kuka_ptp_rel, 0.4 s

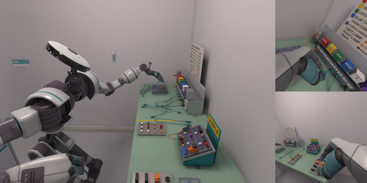R joints 118 117 -68 110 149 -73 -5, 397 -534 407, -6 70 -71, 97 21 13, 13, tips 22 34 153, 23 81 155, 8 54 93. L joints 29 60 39 81 71 -67 58, 652 840 185, 64 -53 -56, -47 -84 27, 0, tips 23 -45 152, 25 -73 154, 9 -55 78. Torso joints 392. Base. Camera 653 -847 786, -15 91 -40, 99 14 -4

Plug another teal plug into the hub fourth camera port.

R: GRIP(13.1)
L: PTP_REL {A1 3.08, A2 -0.51, A3 -8.73, A4 4.75, A5 -18.64, A6 2.88, A7 25.41}
